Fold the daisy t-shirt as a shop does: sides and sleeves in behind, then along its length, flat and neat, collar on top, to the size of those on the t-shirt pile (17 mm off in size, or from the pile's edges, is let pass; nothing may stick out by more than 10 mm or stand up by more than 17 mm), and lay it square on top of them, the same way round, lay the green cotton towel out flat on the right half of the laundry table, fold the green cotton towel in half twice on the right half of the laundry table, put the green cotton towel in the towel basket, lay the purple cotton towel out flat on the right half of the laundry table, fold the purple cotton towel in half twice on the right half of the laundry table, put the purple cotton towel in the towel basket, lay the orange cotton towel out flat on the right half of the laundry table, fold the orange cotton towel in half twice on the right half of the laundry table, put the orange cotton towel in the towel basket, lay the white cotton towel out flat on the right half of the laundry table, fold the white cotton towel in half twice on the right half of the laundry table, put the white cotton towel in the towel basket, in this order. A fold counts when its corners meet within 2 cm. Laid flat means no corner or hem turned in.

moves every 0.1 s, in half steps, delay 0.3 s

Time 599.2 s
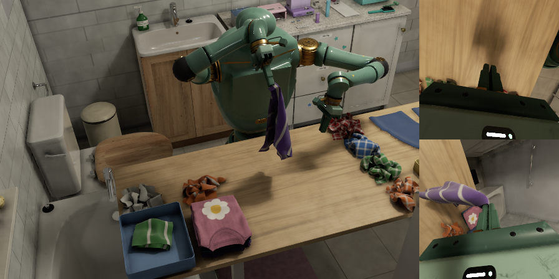C537 R538696578519562424516421440002e462689605 L596776611477596485475509596004e663736665

hold
hold
hold
hold
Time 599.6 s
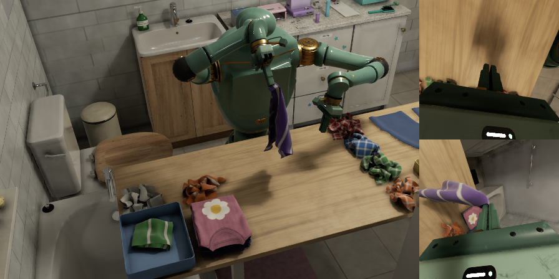C537 R538696578519562424516421440002e462689605 L596776611477596485475509596004e663736665

hold
hold
hold
hold
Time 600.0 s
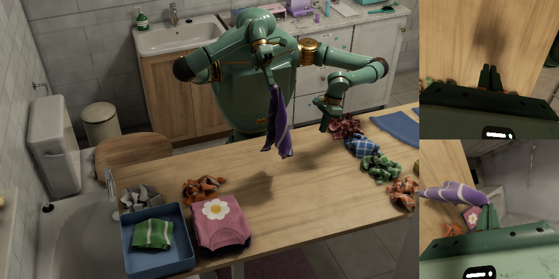C537 R538696578519562424516421440002e462689605 L596776611477596485475509596004e663736665

hold
hold
hold
hold
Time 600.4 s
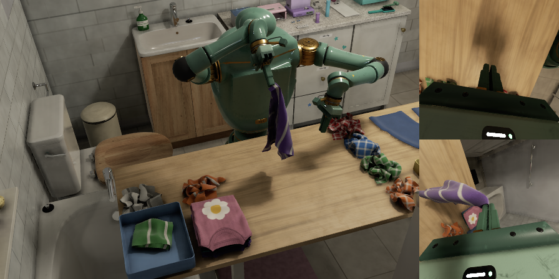C537 R538696578519562424516421440002e462689605 L596776611477596485475509596004e663736665

hold
hold
hold
hold
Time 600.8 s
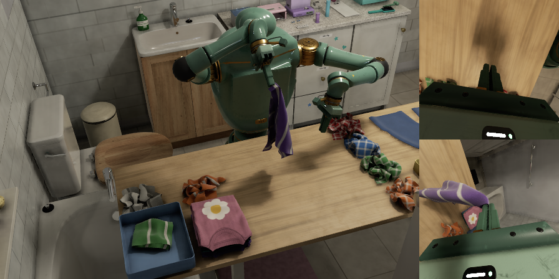C537 R538696578519562424516421440002e462689605 L596776611477596485475509596004e663736665

hold
hold
hold
hold
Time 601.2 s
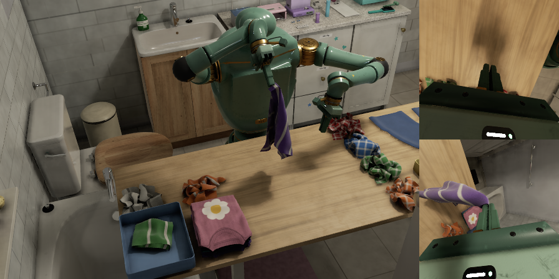C537 R538696578519562424516421440002e462689605 L596776611477596485475509596004e663736665

hold
hold
hold
hold
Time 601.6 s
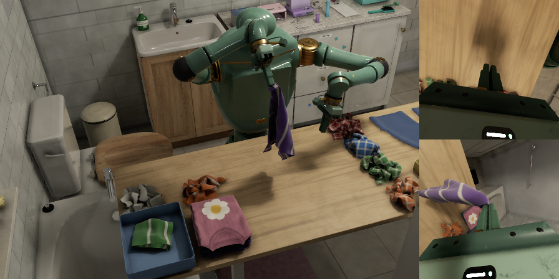C537 R538696578519562424516421440002e462689605 L596776611477596485475509596004e663736665

hold
hold
hold
hold
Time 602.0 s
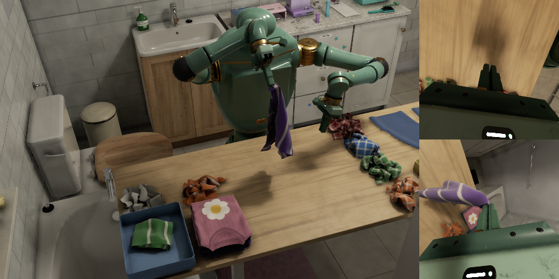C537 R538696578519562424516421440002e462689605 L596776611477596485475509596004e663736665

hold
hold
hold
hold
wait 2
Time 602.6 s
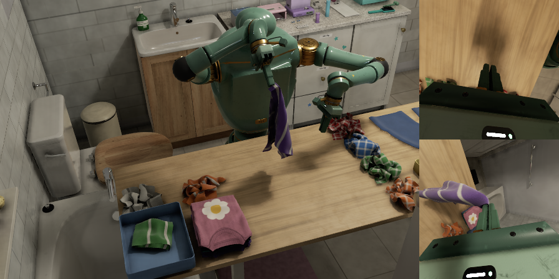C537 R538696578519562424516421440002e462689605 L596776611477596485475509596004e663736665

hold
hold
hold
hold
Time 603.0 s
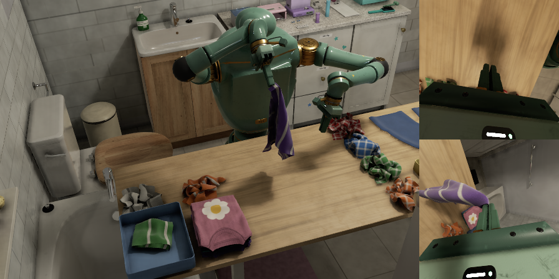C537 R538696578519562424516421440002e462689605 L596776611477596485475509596004e663736665

hold
hold
hold
hold
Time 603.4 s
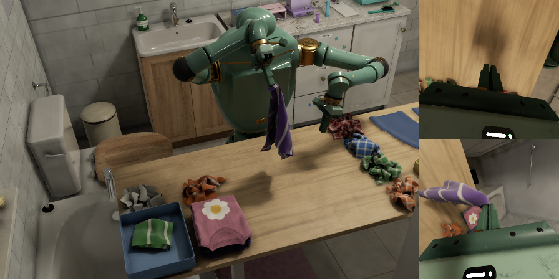C537 R538696578519562424516421440002e462689605 L596776611477596485475509596004e663736665

hold
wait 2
L498498501500500500540
R498498499505506495500 L496496499499498502540
R497498497507512488500 L493492498500496506521
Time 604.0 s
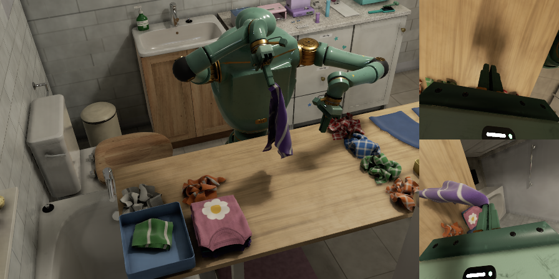C537 R538696578519562424516421440002e462689605 L596776611477596485475509596004e663736665

R495496497512518482500 L488488495498494509500
R493498498515522479500 L483486492499494511500
R493498498515524479500 L479484493499492513500
R493500496514526477500 L479482493497492513500
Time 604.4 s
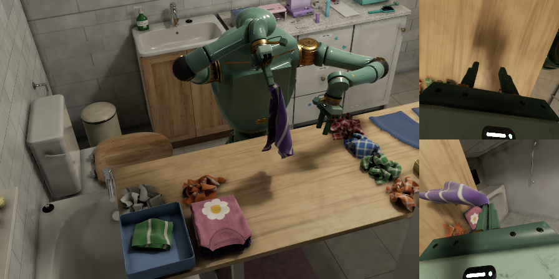C537 R538696577518563425510423437002e462688606 L595775611475596485474508596045e663736665

R495498495514526477500 L479482493497494513500
R495498495516526477500 L478484494497494511500
R495498495516524477500 L476486494497492511500
R492498494514524477500 L473486493497492513500
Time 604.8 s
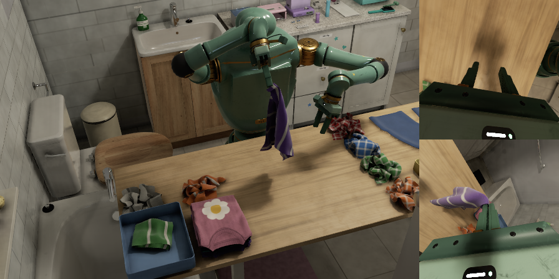C537 R537696576516568429486430430002e461685608 L592772609468593482468507594045e663737665

R492500494514524477500 L471486494499492513500
R492502494514526477500 L472484495499492513500
R493502496514526477500e496502499 L474484495497492511500
R493500496512528478500 L476486494495492512500
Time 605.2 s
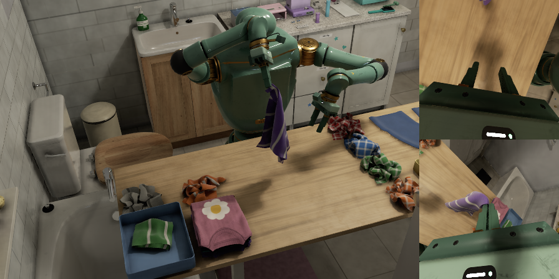C537 R535695575515574434462443427002e460683609 L586769608461589479462505592045e662737664

R492498494509528479500 L476486494495492512500
R493498496509530479500 L476486494493492512500
R493498496509530479500 L476484494493492512500
R493498496509530479500 L476484494495492512500
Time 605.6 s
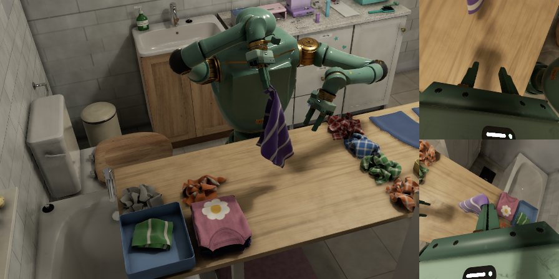C537 R534696573515577439439459432002e460683610 L581766606454585475456503590045e661738662

R492498494509528479500 L475486492494490510500
R490500493509528479500 L473486491494490510500
R492500492509528479500 L473488491495490512500
R492500494509530481500 L473488493495492512500
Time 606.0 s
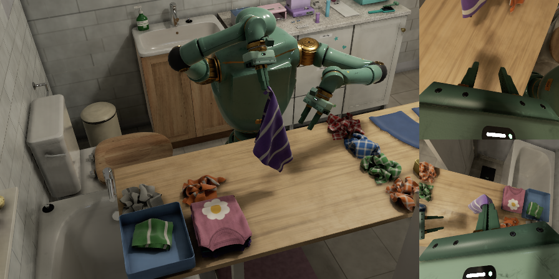C537 R532696572514579440420474446002e458681612 L575763605449580469451502587045e661739661

R493500496509530481500 L474488495493492510500
R493500498507530479500 L472486495493490510500
R493500496509530479500 L472488495495490512500
R493500496509528479500 L476490494495492512500
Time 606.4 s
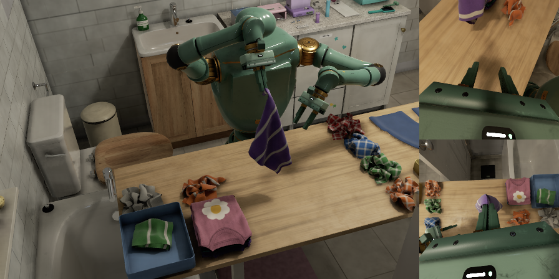C537 R530696570514581443407490464002e457680613 L570760603445575462444501583045e659741659

R495500495507528479500 L478492494493492510500
R495500495507530479500 L476492494492490508500
R493496496507532479500 L473490493492490508500
R493496496507530481500 L473490493494492508500
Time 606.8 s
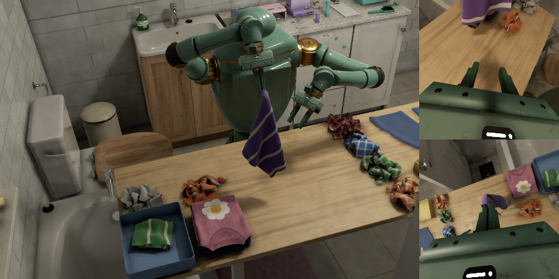C537 R529697569514582445401507485002e456679614 L564758602442568455439500579045e657743657

R495498495507530481500 L473492493494492508500
R495498495505530480500 L473492493491492507500
R495498495505530480500 L473494493491492507500
R495498497507530481500 L473492491492490508500
